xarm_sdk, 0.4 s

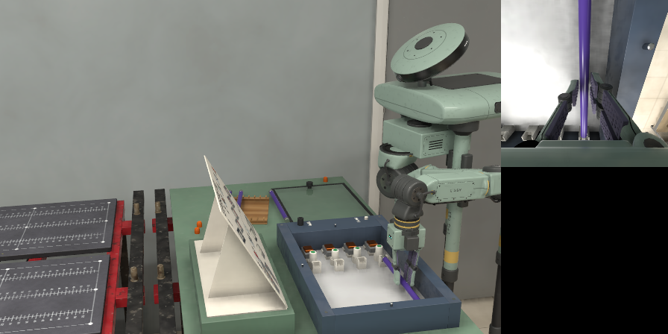R 491 385 863, 0 -1 -100, -97 26 0, 20. Base. Camera 1448 1578 1675, -38 -87 -32, -91 41 -2
arm.set_servo_cartesian([491.3, 385.0, 863.4, -179.9, -0.3, -105.0])
arm.set_gripper_position(140)
base.move(0.0, 0.0, 0.0)

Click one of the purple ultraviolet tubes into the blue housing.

arm.set_servo_cartesian([490.0, 383.5, 860.9, -180.0, -0.1, -105.0])
arm.set_gripper_position(0)
base.move(-0.1, -0.2, 0.0)
